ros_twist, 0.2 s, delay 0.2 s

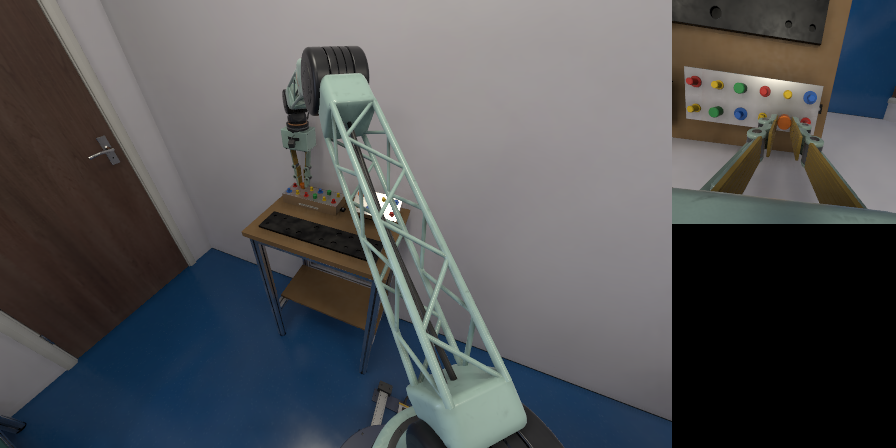R 1049 -38 967, 0 0 -100, 71 71 0, 26. Base. Head -21 39. Camera 60 179 1523, 72 -28 -63, -36 -93 0

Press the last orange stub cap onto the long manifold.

twist: {linear: {x: 0.000, y: 0.000, z: -0.007}, angular: {x: 0.00, y: 0.00, z: 0.00}}
gripper: {position: 0.024}
cmd_vel: {linear: {x: 0.000, y: 0.000}, angular: {z: 0.00}}
head: {pan: 0.00, tilt: 0.00}
